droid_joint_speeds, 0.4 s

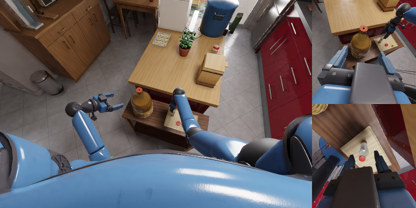R joints -5 16 66 0 -83 -38, 524 -173 870, -1 0 -100, 69 -72 0, 60. L joints 28 -5 121 54 -96 -62, 470 223 1124, 53 -63 -57, -77 -64 0, 94. Torso joints 845. Camera 95 -3 1752, 47 -2 -88, -4 -100 0

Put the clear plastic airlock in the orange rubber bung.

[0.00, 0.02, -0.08, 0.00, 0.06, 0.00, 0.36, 0.00, 0.00, 0.00, 0.00, 0.00, 0.00, 0.00, 0.000]
